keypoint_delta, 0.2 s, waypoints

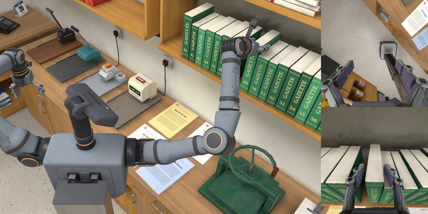R 403 654 1036, 66 35 67, 71 0 -70, 55. L -597 953 1037, 0 100 0, 100 0 0, 106. Camera 1526, 1 70 72, 100 -1 0

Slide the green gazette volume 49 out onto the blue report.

R516502517500499500500499500 L500500500500500500500500500
